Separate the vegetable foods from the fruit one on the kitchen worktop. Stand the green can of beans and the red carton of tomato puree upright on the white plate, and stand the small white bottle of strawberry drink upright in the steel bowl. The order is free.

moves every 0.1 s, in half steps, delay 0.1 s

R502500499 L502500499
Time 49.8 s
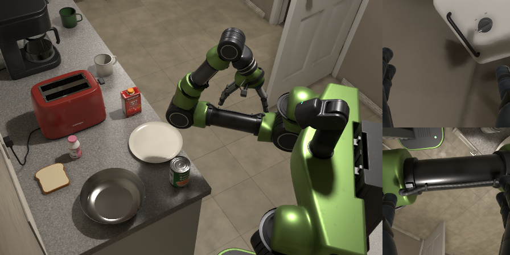C548 R560731488500600501403500523126t500425646i512574647m488574647e511755501 L515878331459588475590534471126t500575645i512426647m488426647e602837379

R502496499 L502496499
R502488499e500490500 L502488499e500490500
R504478499e500478500 L500476500e499478498
R504464499e500466500 L500464500e500464500
R504454499e500456500 L502454499e499454498
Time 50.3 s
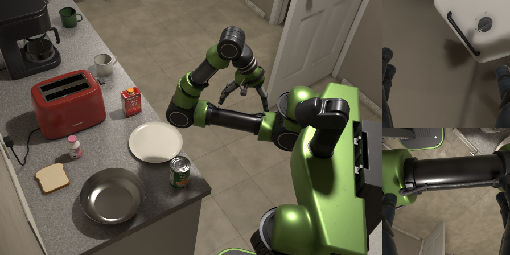C548 R560730488500600501403500523126t500425646i512574647m488574647e511753501 L515876331459588475590534471126t500575645i512426647m488426647e602835379

R502442499e500444500 L502442499e499450498
R503434501e500436500 L502434499e497448499
R503438501e501440502 L502438499e497448499
R503442501e500444500 L500444500e499448498
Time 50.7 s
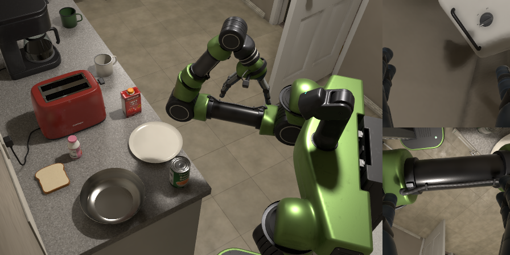C548 R560719488500600501403500523126t500425646i512574647m488574647e511741501 L515866331459588475590534472126t500575645i512426647m488426647e602825379

R502448499e500450500 L502448499e500448500
R502446499e500448500 L500446500e499448498
R504448499e500450500 L502448499e500448500
R504446499e500448500 L502446499e500448500
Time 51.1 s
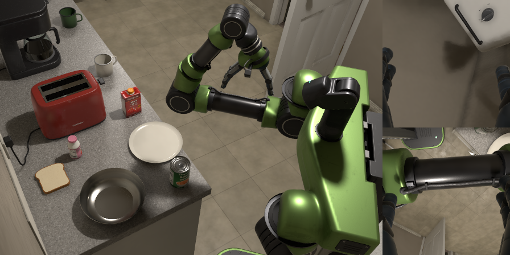C548 R560711488500600501403500523126t500425646i512574647m488574647e511735501 L515858331459588475590534471126t500575645i512426647m488426647e602818379

R504450499e500450500 L502448499e500448500
R502448499e500450500 L502446499e500448500
R502450499e500452500 L502450499e500448500
R502448499e500450500 L502448499e500448500
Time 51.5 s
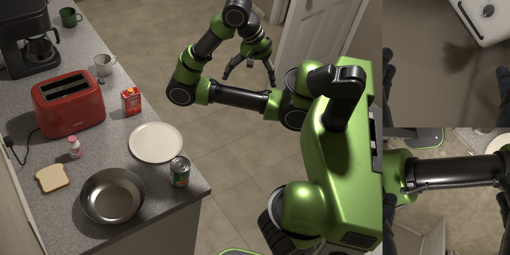C548 R560702488500600501403500523126t500425646i512574647m488574647e511726501 L515849331459588475590534471126t500575645i512426647m488426647e602809379

R504446499e500448500 L503448501e499448498
R504446499e500448500 L503446501e499448498
R504448499e500450500 L502448499e499448498
R502448499e500450500 L502448499e499448498
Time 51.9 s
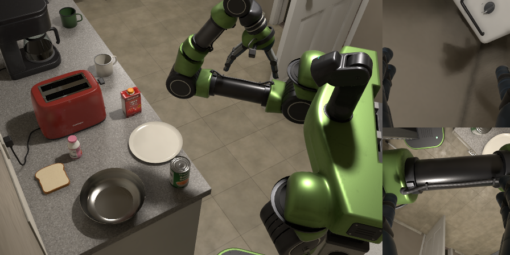C548 R560692488500600501403500523126t500425646i512574647m488574647e511714501 L515839331459588475590534472126t500575645i512426647m488426647e602798379

R503448501e500450500 L500448500e499448498
R503446501e500448500 L500446500e499448498
R503446501e500448500 L500446500e499448498
R504450499e500452500 L502450499e500448500
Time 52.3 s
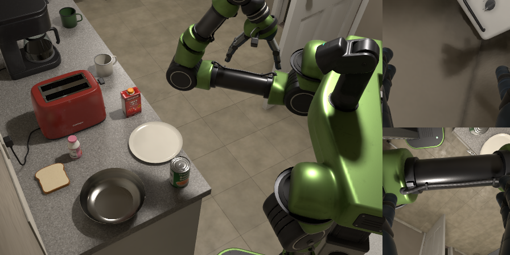C548 R560684488500600501403500523126t500425646i512574647m488574647e511708501 L515831331459588475590534471126t500575645i512426647m488426647e602791379

R504460499e502462499 L502458499e502448499
R504472499e502474499 L502472499e502460499
hold
hold
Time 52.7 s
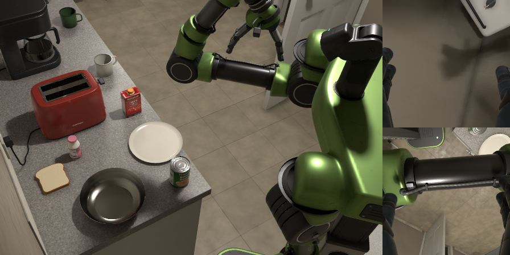C548 R560677488500600501403500523126t500425646i512574647m488574647e511701501 L515824331459588475590534471126t500575645i512426647m488426647e602783379

hold
hold
R501498496498502501500
R501502491497504499500
R500504487495508497500
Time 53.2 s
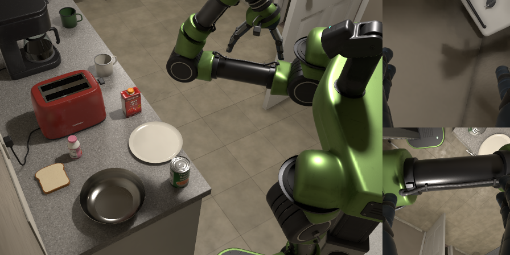C548 R560676488500600500403500523126t500425646i512574647m488574647e511700501 L515823331459588475590534471126t500575645i512426647m488426647e602782379

R499508485494510496500
R496508482490512495500 L502498499
R495510480490514495500
R492512477487518494500
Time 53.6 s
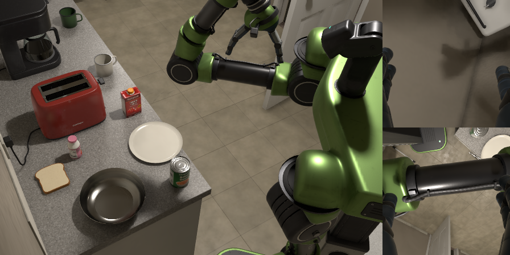C548 R559678485502600497404503528126t500425646i512574647m488574647e511703501 L515823331459588475590534471126t500575645i512426647m488426647e602782379

R489514472485520492500t500501500i500499500m500499500
R487514468482522491500
R484514465482524491500
R480514465482528491500
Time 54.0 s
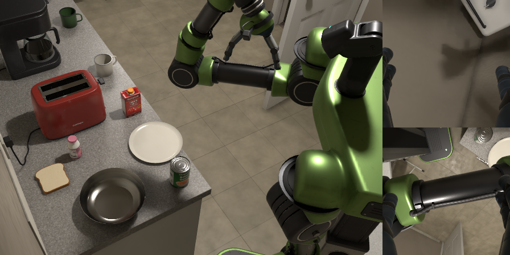C548 R557680481505599488408509538126t500426646i512573647m488573647e512708502 L515823331459588475590534471126t500575645i512426647m488426647e602782379

R475516464480532490500
R470518462477536489500
R466520461477538489500t500501500
R461522458477538489500
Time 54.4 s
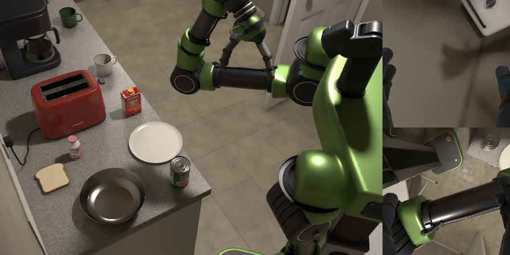C548 R552683474508597476417520552126t500426646i512573647m488573647e515716504 L515823331459588475590534471126t500575645i512426647m488426647e602782379

R458524457479538488500
R454524458480538490500i500499500m500499500
R451526462480540490500i500499500m500499500
R449526469482540489500
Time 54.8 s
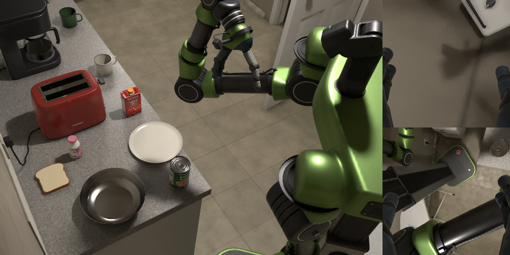C548 R545686467508592463433533566126t500427646i512572647m488572647e518727504 L515823331459588475590534471126t500575645i512426647m488426647e602782379

R447530474482540489500
R446530478484540491500
R444532479484540491500
R442532479486540490500t500504502i500497501m500497501
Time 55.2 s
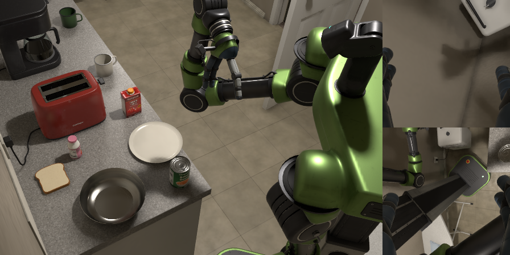C548 R534692461503587451455545577126t500427646i512571647m488571647e525739504 L515823331459588475590534471126t500575645i512426647m488426647e602782379

R443534481488540489500t500501500i500501500m500501500
R442536484489538491500t500506501i500496501m500496501
R443540488490538491500t500499499i500500499m500500499
R444542491492538490500t500505501i500495501m500495501
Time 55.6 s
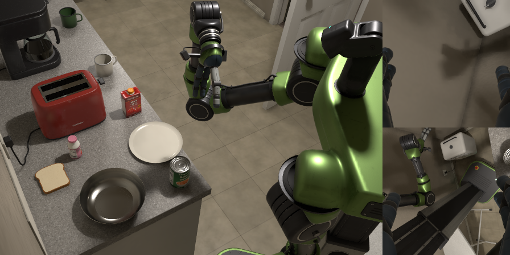C548 R524697459498583445474553581123t500430647i512571647m488571647e529746502 L515823331459588475590534471126t500575645i512426647m488426647e602782379

R447544495494538489500t500497499i500501499m500501499
R451546498494538489500
R454550501496538489500t500498499m500501499
R456554500498536488500t500499500m500501500
